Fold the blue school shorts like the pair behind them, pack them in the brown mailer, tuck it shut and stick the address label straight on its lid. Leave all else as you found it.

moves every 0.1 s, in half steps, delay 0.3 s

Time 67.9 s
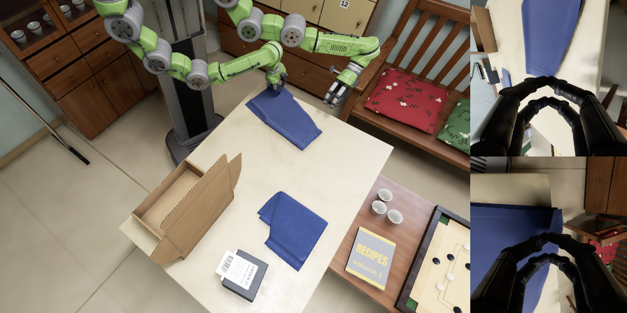C559 R546734489525593527562463570000t518495647i518506647m482506646r482495646e456697467 L598725451449570450550572549000t518503646i518493646m482495647r482505646e554670499

R470494462494472503500t500472501i500533501m500532501r500467501 L487498507505528487500t500531501i500468501m500467501r500532501
R469492456494470503500t500475500i500529501m500527501 L486496509507530486500t500525500r500527501
R473492456491468504500 L484498509508530484500
R474494459491468504500i500506499 L483498511508532484500
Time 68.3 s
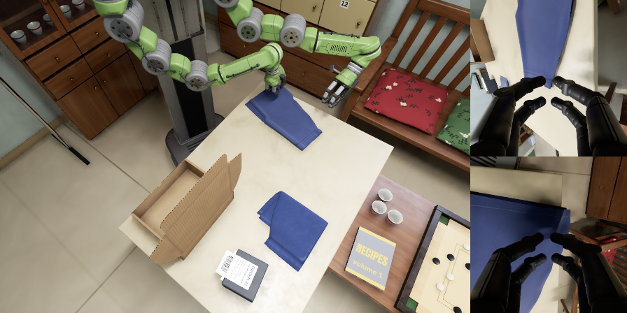C559 R543733484521594527553465577022t518479647i518517647m482518647r482482647e456697466 L596725452448574457559567544024t518521647i518481647m482482647r482518647e553669498

R475494462491468504500 L481498510507532486500
R478494464491468504500 L481498510507532486500
R484494467491468504500 L478500511507530486500
R487496468493468505500 L478500511508530484500
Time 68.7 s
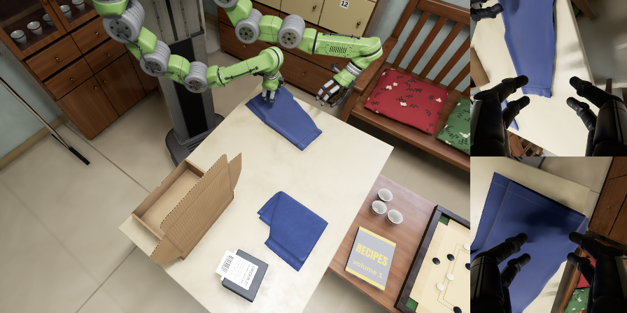C559 R537732474513596526535471589062t518461647i518539647m482538647r482462647e456695462 L594725455449582473575558533062t518539647i518461647m482462647r482538647e551668495

R490496472492470502500 L477500513507532486500
R492498473493470501500 L476498515503532486500
R493500474493470501500 L476500515500532487500
R498498474491472500500 L472500515499532486500
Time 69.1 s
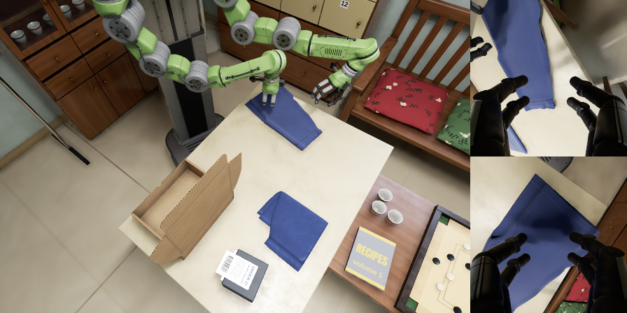C559 R534731467504597523514477596062t518461647i518539647m482538647r482461647e458692460 L591726457454588489586547518062t518539647i518461647m482461647r482538647e546669493

R498498474492472498500 L468502513497532485500
R500498475493472496500 L464504513496530486500
R500498475493472496500 L459504512496532486500
R501500476492474498500 L457504513496532486500
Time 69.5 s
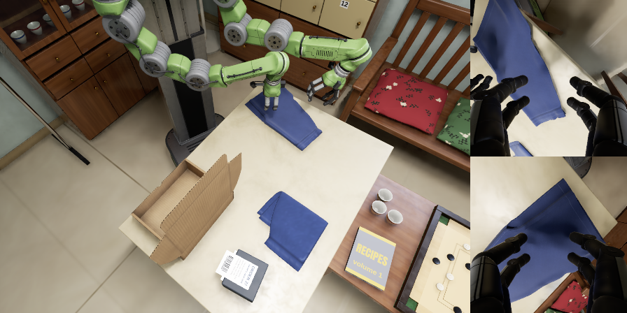C559 R534731461500598518493482598062t518461647i518539647m482538647r482461647e459689459 L586726461462593498593538497062t518539647i518461647m482461647r482538647e539670493

R503500477493474496500 L455506512496532486500
R502500479493472496500 L456508511495532488500e446520517
R500502479493472496500 L458508512495532488500e447518519
R501502480492472498500 L460506511496532486500
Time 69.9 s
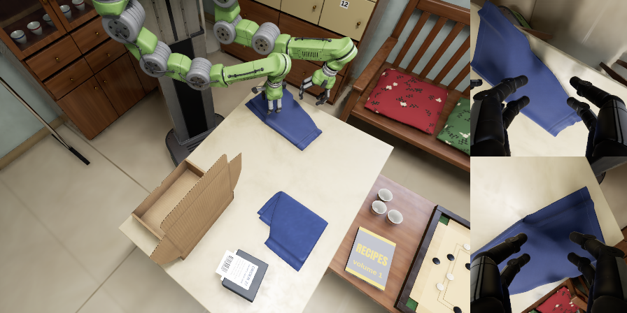C559 R535732456499599513473487596062t518461647i518539647m482538647r482461647e461687457 L579728463473596502593527474062t518539647i518461647m482461647r482538647e527676496

R501504480492472498500 L460510511496530486500
R505502482493474496500 L462510512496530486500
R504504484493474496500 L464514513496532486500e451530524
R502504488493472496500 L468514510496532486500e453526525
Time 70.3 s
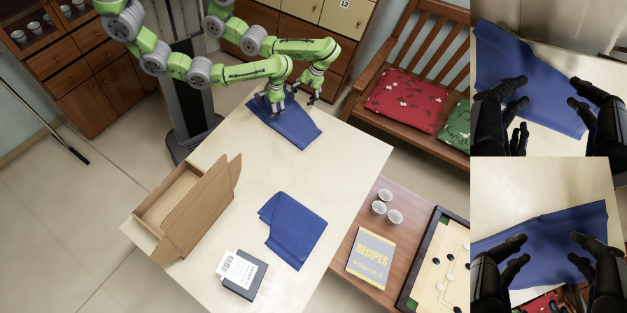C559 R535732451498600508454492588062t518461647i518539647m482538647r482461647e461685457 L571729465484599504586516452062t518539647i518461647m482461647r482538647e515681500

R500508491493474496500e500502500 L472518510495530488500e458526523
R501520494493480496500e499500502 L477530513496524491500e464532522
R502530496495486497500 L484538514497516494500
R498540499 L490542511
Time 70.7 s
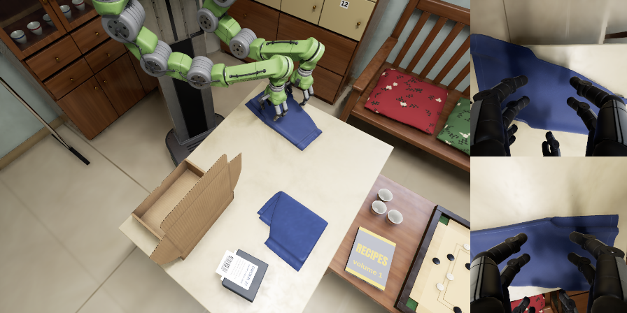C559 R537733448500600503437497578062t518461647i518539647m482538647r482461647e462684457 L564732467495600503575506434062t518539647i518461647m482461647r482538647e504688505

R500536500 L494538506501502498500
R498524499 L496524503
R497508501
hold
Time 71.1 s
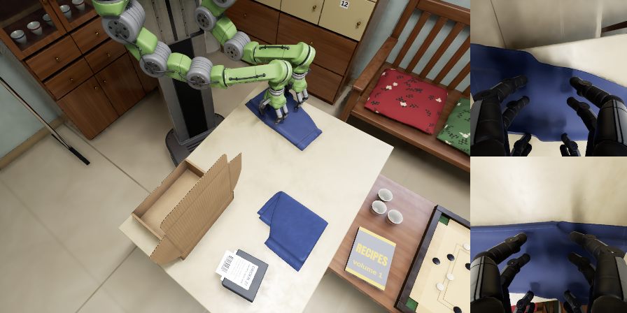C559 R537740447500600500431500572062t518461647i518539647m482538647r482461647e461686457 L562740469499600501568502426062t518539647i518461647m482461647r482538647e498695509

hold
hold
L497500501
R498504499 L497506501
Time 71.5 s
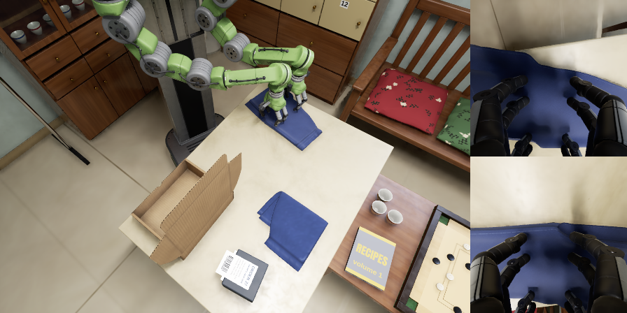C559 R537742447501600500431500572062t518461647i518539647m482538647r482461647e461687457 L562743469499600502568502426062t518539647i518461647m482461647r482538647e497696509

R498512499 L497510501
R497514501 L497512501
R497512501 L498512499
R497510501 L497510501
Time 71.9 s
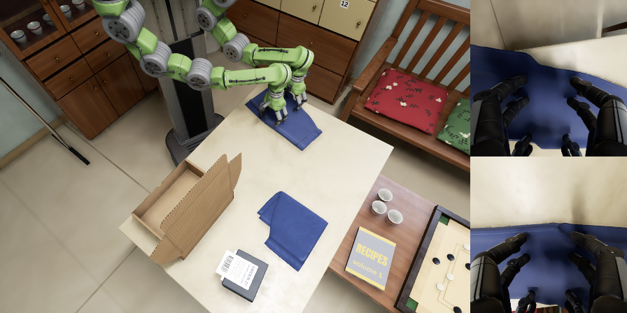C559 R538743447501600500431500572062t518461647i518539647m482538647r482461647e461687457 L562744469499600502568502426062t518539647i518461647m482461647r482538647e497697509

R497510501 L497508501
L497508501
Lr500501500
Rm500501500
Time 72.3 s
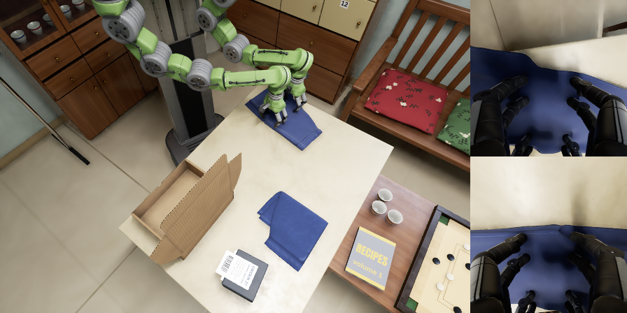C559 R538745447501600500431501572062t518461647i518539647m482539647r482461647e461688457 L562746469499600502568502426062t518539647i518461647m482461647r482538647e497698509

L497504501
Lt500501500r500501500
Rt500501499 L497506501
Rr500499500
hold
Lr500502500
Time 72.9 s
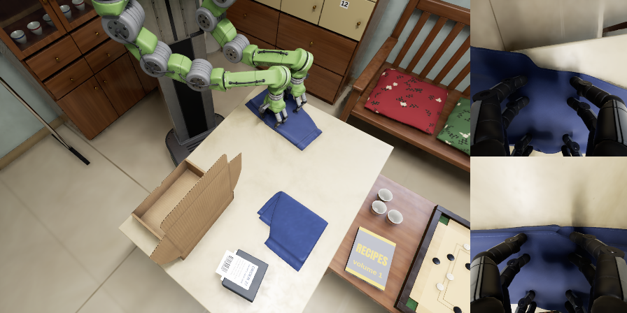C559 R538746447501600500431501572062t518461646i518539647m482539646r482461647e461688457 L562746469499600502568502426063t518539647i518461647m482461647r482539646e497698509

hold
Rt500503501i500497500m500497500r500502500 Lt500497500i500503500m500503500r500498500
Rt500505501i500495500m500495500r500505500 L497504501t500495500i500505500m500505500r500495500
Lt500495500
Rt500505500i500495500m500495500r500505500 Lt500495500i500505500m500505500r500495500
Rt500505500i500495500m500495500r500505500 Lt500495500i500505500m500505500r500495500
Rt500505500i500495500r500505500 Lt500495500i500505500m500505500
Rt500505500i500495500m500495500r500505500 Lt500495500i500505500m500505500r500495500
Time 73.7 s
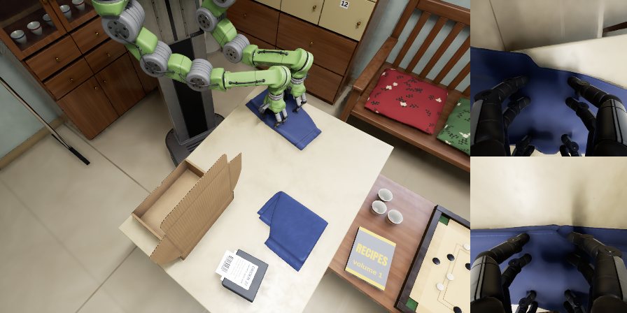C559 R538746447501600500431501572054t518465647i518535647m482536646r482464646e461688457 L562746469499600502568502426056t518535647i518464646m482464647r482536646e497698509

Rt500506500i500495500r500505500 Lt500495500i500505500m500505500
Rt500506500i500495500m500496500r500505500 Lt500495500i500505500m500505500r500496500
R495508502t500506500i500495500m500496500r500505500 Lt500495500i500505500m500505500r500496500
Rt500506500i500495500m500496500r500505500 Lt500494500i500505500m500505500r500496500
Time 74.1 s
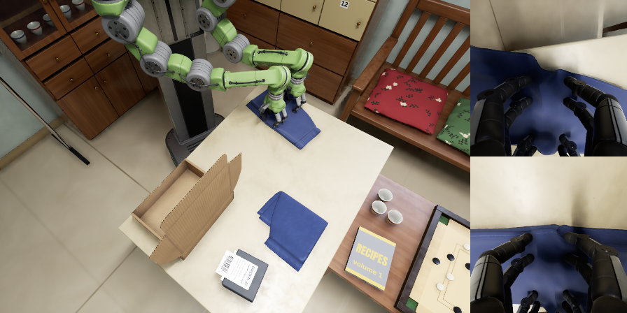C559 R538746447501600500431501572044t518470647i518530647m482532646r482469646e461688457 L562746469499600502568502426046t518529647i518468646m482468647r482531646e497698509

R495506502t500506500i500495500m500496501 Lt500494500i500505500m500505500r500496500
R496506500t500506500i500495500m500496501r500504501 Lt500494500i500505500m500505500r500496500
Rt500506500i500494500m500496501r500504501 Lt500494499i500505500m500505500r500496500
Rt500506500i500494500m500495500r500505500 Lt500494499i500505500m500505500r500496500
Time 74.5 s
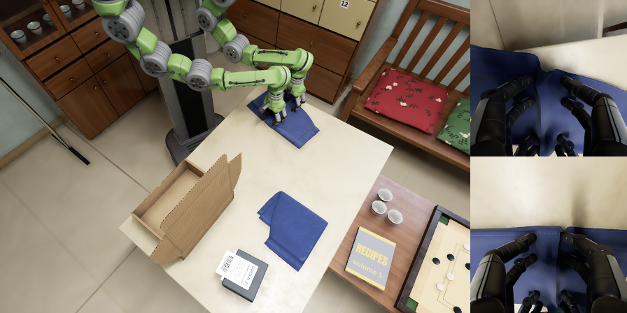C559 R538746447501600500431501572033t518476647i518525647m482529646r482474646e461688457 L562746469499600502568502426035t518523647i518472646m482472647r482528646e497698509

Rt500506500i500494500m500494500r500506500 Lt500494500i500505500m500505500r500496501
Rt500506500i500494500m500494500r500506500 Li500505500m500505500r500496500
Rt500507500i500494500m500494500r500506500 L497506501t500495500i500505500m500505500r500495500
Rt500507499i500493499m500494500r500506500 Lt500494500i500505500m500505500r500495500
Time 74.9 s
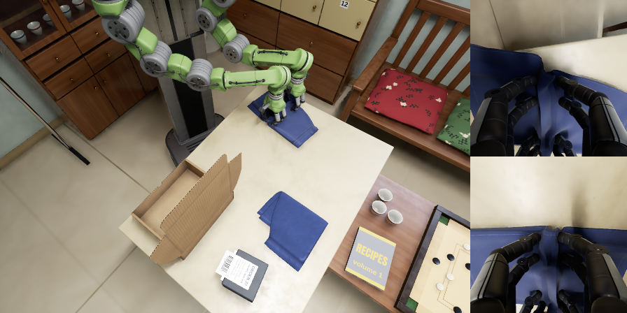C559 R538745447501600500431501572021t518482647i518519647m482525647r482478647e461688457 L562746469499600502568502426025t518517646i518477646m482476647r482524646e497698509

R495506502t500503499i500492499m500494500r500506500 Lt500494500i500505500m500505500r500495500
Rm500494500r500506500 L496504503t500493499i500505500m500506500r500495500
Ri500493499m500494499r500506499 Lt500493499i500505500m500506500r500494500
Ri500492499m500494500r500507499 Lt500493500i500506500m500506500r500494500
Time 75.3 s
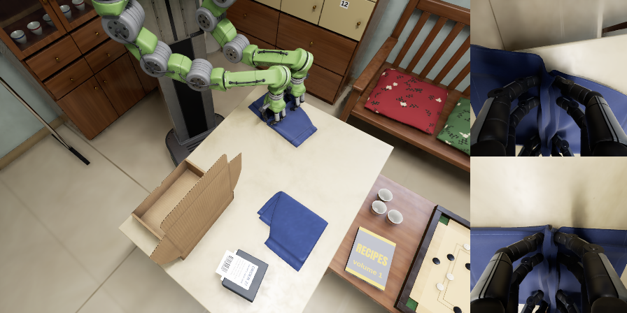C559 R538745447501600500431501572011t518487648i518515648m482519647r482484647e461688457 L562746469500600502568502426017t518513647i518480647m482480647r482520647e497698509

Ri500497499m500494500r500507499 Lt500494499i500506499m500507499r500494499
Rm500494499r500502499 Lt500495499i500507499m500508499r500494499
Rt500503499i500494498m500496498r500504498 Lt500498499i500503499m500508499r500494500
Rt500507497i500488496m500491496r500510496 Lm500503499
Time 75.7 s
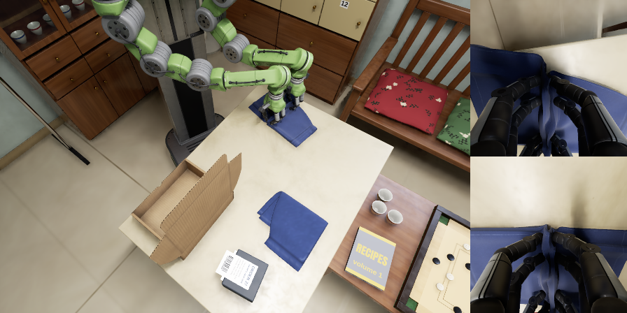C559 R538745447501600500431501572010t518486647i518512648m482515648r482487648e461688457 L562746469499600502568502426008t518507648i518483648m482483648r482515647e497698509

Rt500514494i500479491m500482492r500520492 Lr500494500
Rt500523488i500467480m500469483r500532482 Lt500495498i500505498m500507497r500495498
Rt500531481i500457468m500459472r500542470 Lt500486493i500519492m500521491r500482491
Lt500476486i500533482m500535481r500468481
Lt500469478i500544471m500543470r500459470
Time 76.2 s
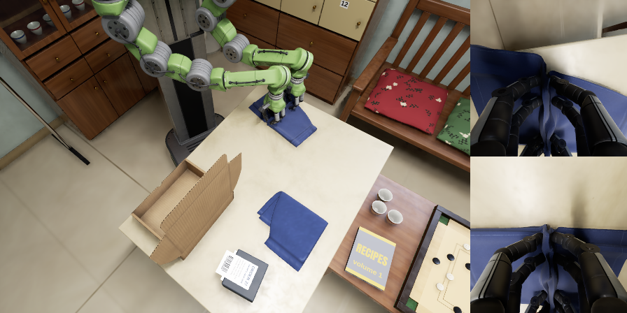C559 R538745447501600500431501572007t518487647i518510647m482512646r482489647e461688457 L562745469499600502568502426008t518506648i518483648m482484648r482512648e497698509

Lt500470479m500541471r500460471
Li500542473
hold
hold
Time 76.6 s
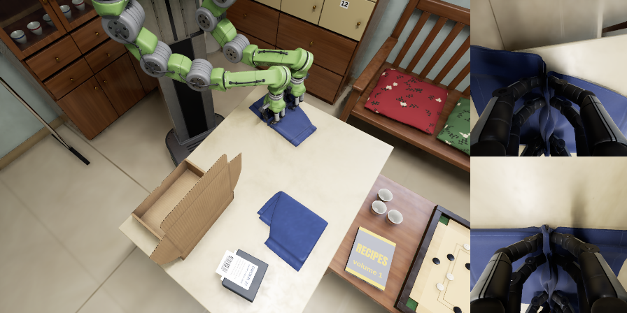C559 R538746447501600500431501572004t518489646i518509647m482511646r482490646e461688457 L562746469499600502568502426002t519504646i518486646m482490646r482509646e497698509

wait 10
Re500496500 Le497498501
R497500501 L496500503
R497488501e500482500 L496488503e499484502
R497470501e500470500 L497472501e500470500
R497452501e500458500 L497452501e500456500
R496448500e501456498 L497446501e501454498
R496450500e501454498 L497450501e501456498
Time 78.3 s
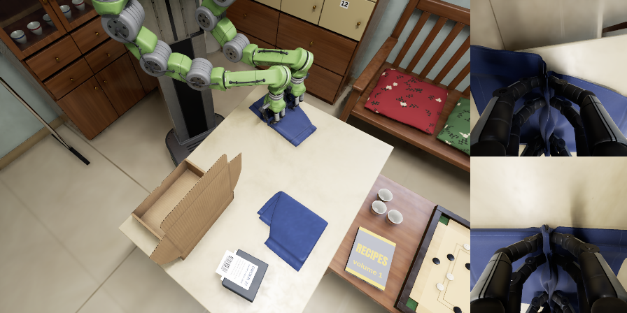C559 R538745447501600500431500572004t518489646i518509647m482511646r482490646e461686457 L562745469499600502568502426002t519504646i518486646m482490646r482509646e497696509

R496454500e503454499 L497456501m500540472e501456498
R497456501e503454499 L497458501e500456500
R497456501e503456499 L497456501e500456500
R497462501e503458499 L497462501e500460500
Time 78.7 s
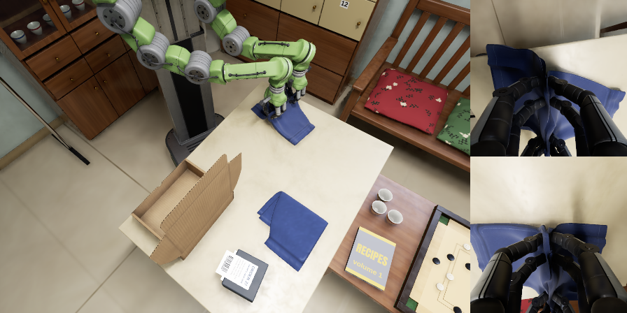C559 R537735447501600500431500572004t518489646i518509647m482511646r482490646e461677457 L562735469499600502568502426002t519504646i518486646m482490646r482509646e497687509

R497476501e501468498 L497476501e500472500
hold
hold
hold
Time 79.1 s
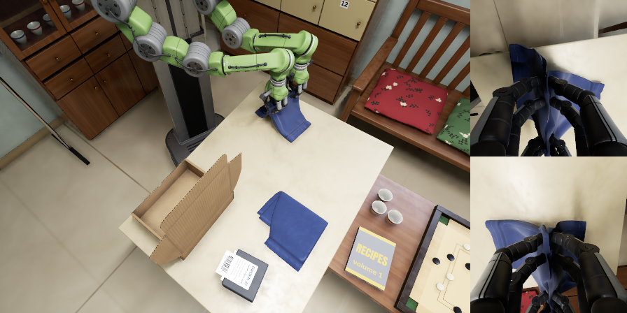C559 R538726447501600500431500572004t518489646i518509647m482511646r482490646e461668457 L562726469499600502568502426002t519504646i518486646m482490646r482509646e497678509

hold
R497498501
hold
hold
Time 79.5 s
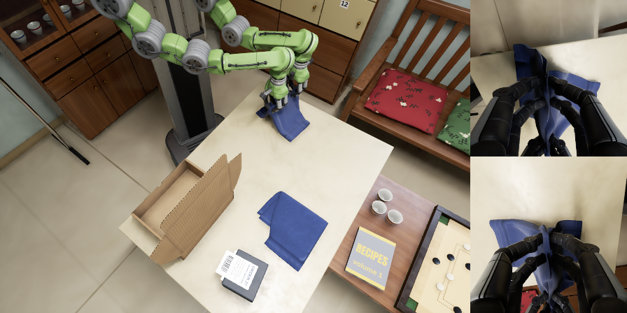C559 R538725447500600500431500572004t518489646i518509647m482511646r482490646e461666457 L562725469499600502568502426002t519504646i518486646m482490646r482509646e497676510

hold
R498484499499500497500 L497484501498500499500
R498466499497500496500 L496466503495500497500
R499446497497498494500 L497448501493500496500
R499436497495498493500 L498436499494500494500
R500436496493500492500 L502436496492500494500
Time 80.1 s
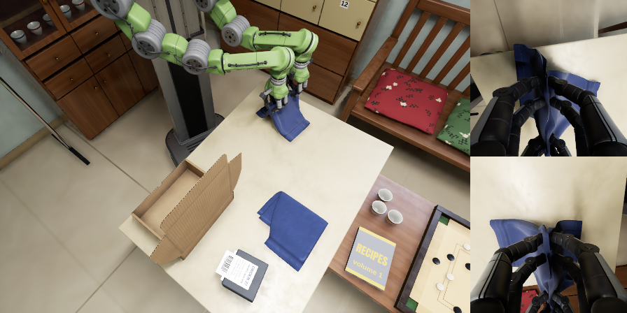C559 R538724447501600500431501572004t518489646i518509647m482511646r482490646e460666457 L562725469499600502568502426002t519504646i518486646m482490646r482509646e496676510

R502440492493500492500 L504440493491500495500
R507442483493500492500 L508444481491500495500
R510444469493500492500 L507446470491500495500
R513450455493500492500 L511450458490500493500
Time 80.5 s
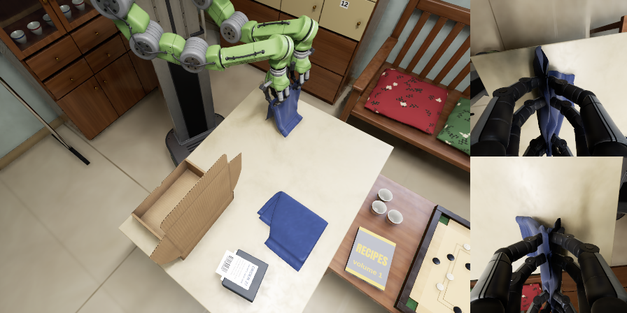C559 R538712446506600497431507572004t518489646i518509646m482511646r482490646e459664458 L562713469503600496568495426002t519504646i518486646m482490646r482509646e495672510

R516458445493500492500 L514456448490500493500
R518470444493500492500 L518470444492500494500
R519484447493500492500 L522482446491500495500
R521492448495500493500 L524490447491500495500
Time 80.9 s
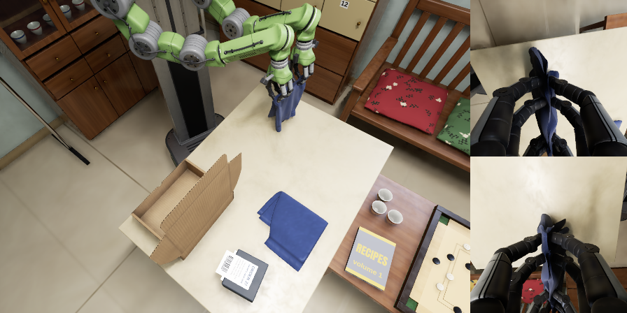C559 R541701440512599492431514571004t518489646i518509646m482510645r482490646e460661456 L564702463507599490567487427002t519504646i518486646m482490646r482509646e498668509

R524494447495500493500 L525492448492500494500
R525494448495500493500 L525496448494500494500
R525496448495500493500 L525496448493500496500i500541473
R526496446495500493500 L526496446493500496500
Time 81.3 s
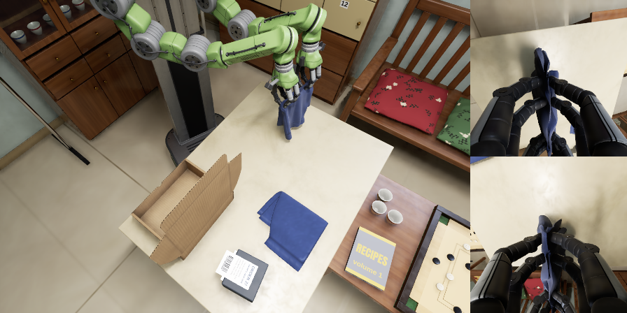C559 R546697428517598488432521571004t518488646i518508646m482510645r482490646e463658452 L569697451511598484567481428002t519504646i518486646m482490646r482509646e504667503

R529496445495500493500 L530496443492500494500
R532498444495498493500 L533496443492500494500
R529496445495500493500 L531496446494500494500
R522496458495500493500i500459470 L522496458496500495500
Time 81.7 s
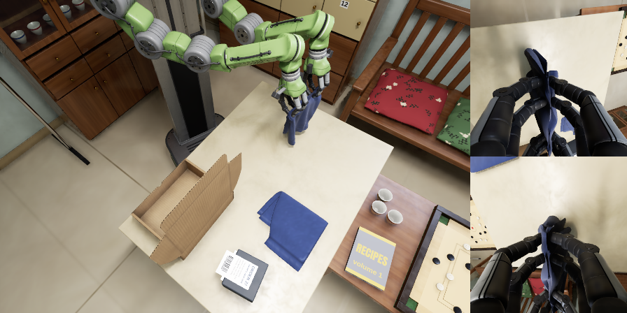C559 R552697416521597485433525570004t518488646i518508646m482510645r482490646e467655447 L576697439513597480566477429002t519504646i518486646m482490645r482509646e511667497

R515496472 L515496472
R506496489 L507496488497500496500
R499494497
hold
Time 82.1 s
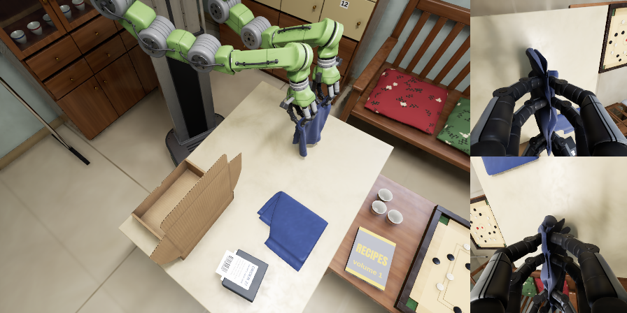C559 R559696405524595482434530569004t518488646i518508646m482510645r482490646e471650442 L582697428516596477565472430002t519504646i518486646m482490645r482509646e517666490

L497498501498500499500
hold
hold
hold
